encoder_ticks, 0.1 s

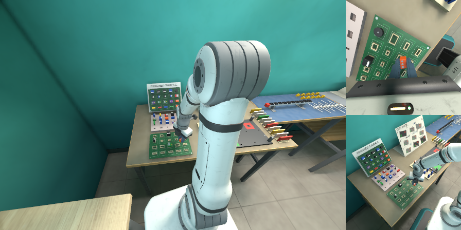R joints 8 10 136 1 34 57, 402 -49 882, 0 1 -100, -91 -40 -1, 15. Torso joints 431. Camera 4 126 1470, 71 -21 -67, -29 -96 0
2143,2159,3594,2056,2437,2699,15,431

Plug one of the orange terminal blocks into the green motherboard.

2178,2142,3651,2049,2397,2943,0,431
